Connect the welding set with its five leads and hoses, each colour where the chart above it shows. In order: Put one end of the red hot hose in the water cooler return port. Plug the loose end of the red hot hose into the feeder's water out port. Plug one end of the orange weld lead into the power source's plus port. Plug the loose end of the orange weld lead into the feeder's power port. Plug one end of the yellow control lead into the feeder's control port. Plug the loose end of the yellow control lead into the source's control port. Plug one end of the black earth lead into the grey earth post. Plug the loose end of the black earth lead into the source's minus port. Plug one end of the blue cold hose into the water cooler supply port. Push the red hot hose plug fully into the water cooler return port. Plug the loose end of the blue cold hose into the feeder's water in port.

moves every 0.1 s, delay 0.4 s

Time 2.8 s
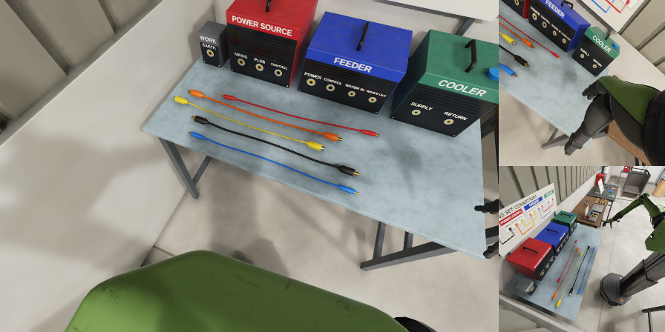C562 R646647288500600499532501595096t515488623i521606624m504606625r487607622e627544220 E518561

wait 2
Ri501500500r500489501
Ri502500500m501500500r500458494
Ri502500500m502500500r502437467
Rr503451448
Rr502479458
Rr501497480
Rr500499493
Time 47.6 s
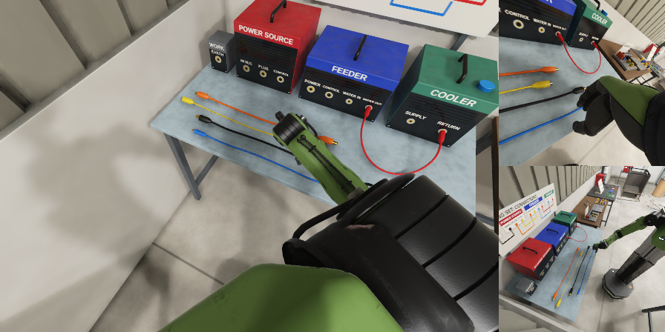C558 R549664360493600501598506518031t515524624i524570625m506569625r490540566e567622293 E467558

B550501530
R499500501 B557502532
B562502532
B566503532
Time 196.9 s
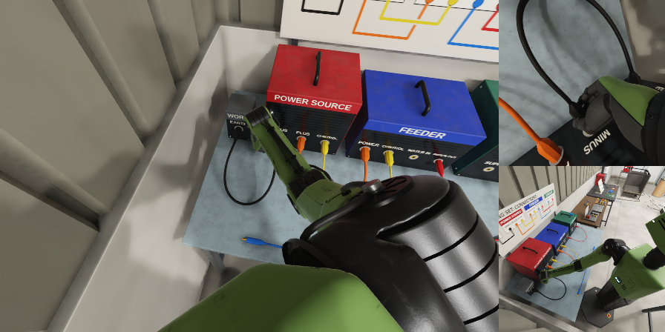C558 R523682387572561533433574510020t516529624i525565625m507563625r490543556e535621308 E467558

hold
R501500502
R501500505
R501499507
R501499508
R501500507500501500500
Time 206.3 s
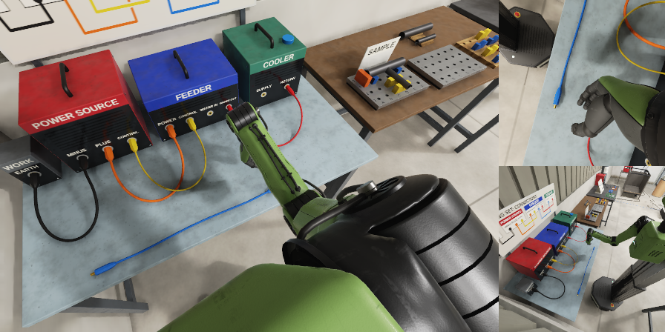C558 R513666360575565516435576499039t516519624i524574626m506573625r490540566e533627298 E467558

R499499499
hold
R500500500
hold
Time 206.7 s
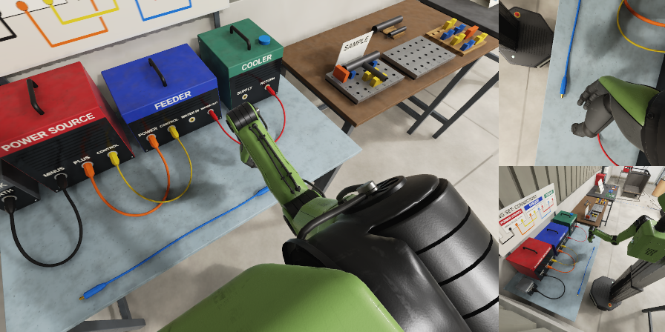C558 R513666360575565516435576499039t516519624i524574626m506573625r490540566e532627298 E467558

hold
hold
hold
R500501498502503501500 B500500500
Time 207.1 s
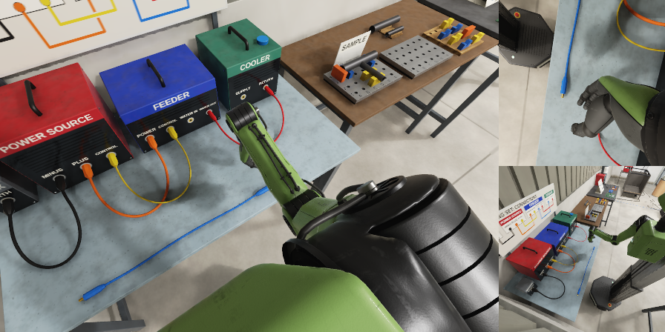C558 R513666360575565516434576499039t516519624i524574626m506573625r490540566e532627298 E467558

R499503497505506503500i500499499
R499506496508509504500t499501500
R499508494510511506500i500499500
R500508493510512507500t500505500i500498500m500498500r500500499
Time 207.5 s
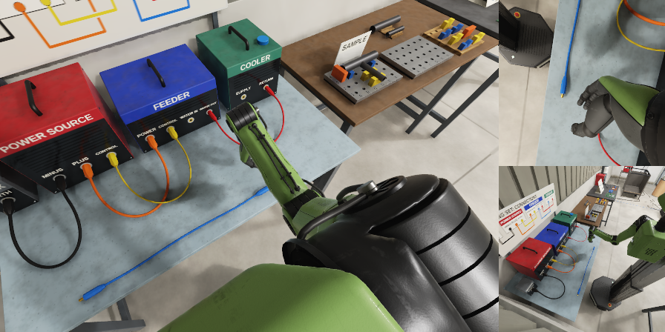C558 R513666360575565516434575500039t516519624i524574626m506573625r490540566e532627298 E467558

R500508494510512508500t500499500i500501500m500501500r500500501
R499508494511512508500t500504500i500499500m500498500r500500499
R499507494510512509500t500499500i500501500m500500501r500500501
R499507493510512510500m500499500
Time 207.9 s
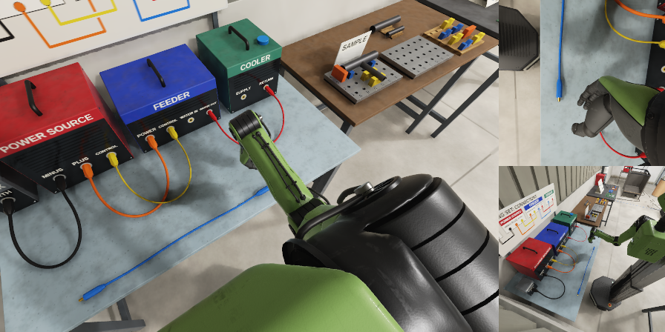C558 R512669358572568513430569518038t515520624i524573625m506573625r490540566e535629294 E467558

R499508493510512510500t500499500
R500509493509511511500i500499500
R500508493509511511500i500501500
R500508493508511512500t500504500i500499500m500498500r500500499
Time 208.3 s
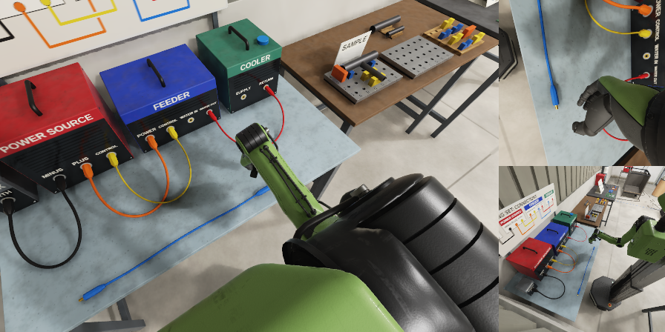C558 R512672356565575512428556541035t515522624i524572625m506572625r490540566e541631286 E467558

R500509493508510512500t500501500m500499500r500500499
R500509493508510513500t500504500i500498500m500498500
R500508493507510513500t500499500m500500501
R500508493506510514500r500500501
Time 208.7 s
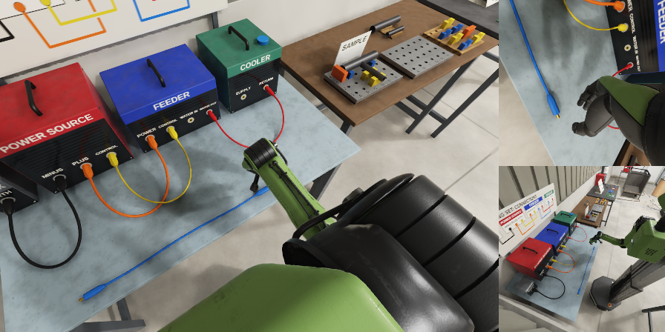C558 R511676353554583512429537560036t515522624i524573625m506572625r490540566e548632278 E467558

R500509493506509514500
R501509493505509515500m500500499
R501508493504508515500
R501507494503507512500
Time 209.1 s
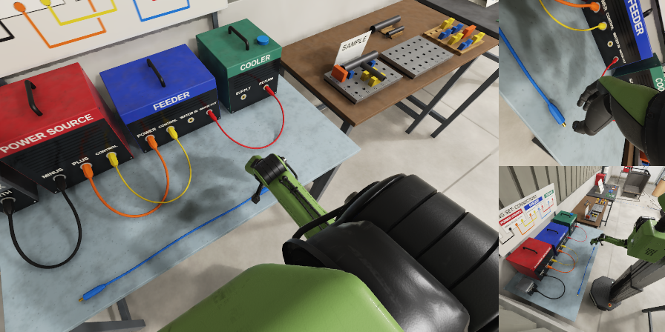C558 R511679351539591514434517573032t515524624i524571625m506571626r490540565e555632270 E467558

R500505496502505509500
R500503498
hold
hold
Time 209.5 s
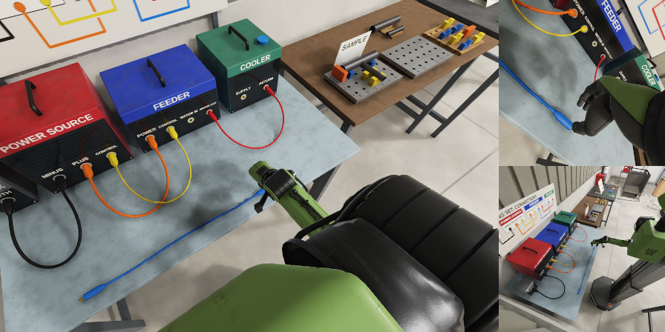C558 R511683348521596517443498582033t515523624i524571625m506571625r490540566e562630264 E467558

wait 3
R500500500
hold
hold
R500509500499501500500
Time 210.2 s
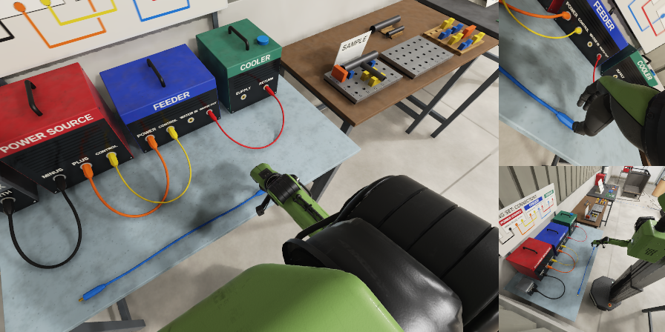C558 R511684347516597518445494584033t515523624i524571625m506571625r490540566e564629262 E467558

R499519499498501500500
R499523499498501500500
R499520500498501500500
R500517500
R500513500499500500500
R499507500
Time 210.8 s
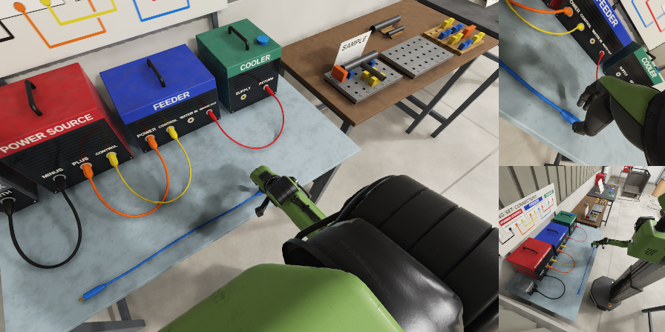C558 R511689347516598515446495584033t515523624i524571625m506571625r490540566e563630262 E467558

hold
Rt501504500i500496500m500496500
hold
Rt501505500i500496500m500496500
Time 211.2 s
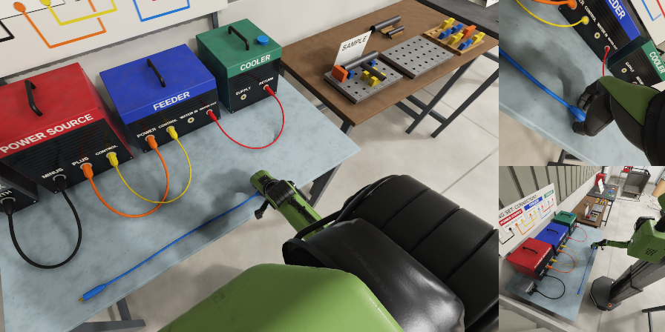C558 R511695347516598514447497585034t514522624i524571625m506571625r490540566e560631262 E467558

Rt501505500i500496500m500496500
Rt501505500i500496500m500496500
Rt501505500i500496500m500496500
R502502500499500499500t501505500i500495500m500496500
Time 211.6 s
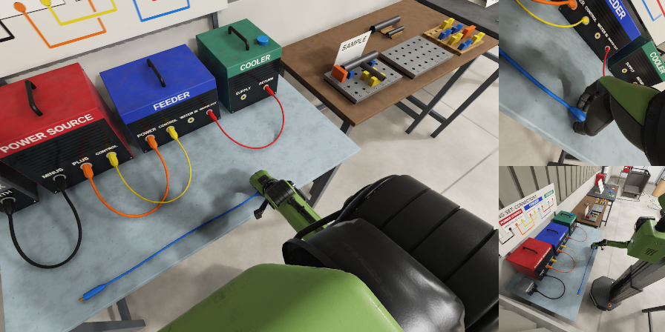C558 R510695347516598513447497585029t514524624i524568625m506567625r490540566e559631263 E467558

Rt501504500i500495500m500496500
Rt501504500i500494500m500496500
Rt500499500i500493500m500501500
Ri500493500
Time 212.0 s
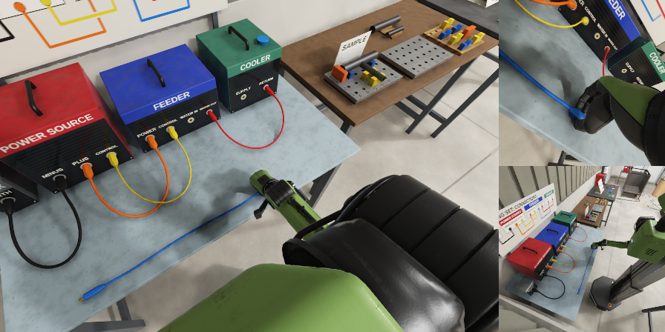C558 R510695348516598514447497585020t514529624i524566625m506562625r490540566e559631263 E467558

Ri499492499
Rt500502500i499495499m500499500
Rt502516495i498491496m500493497r500500498
Rt503531488i497485493m499487494r500500497
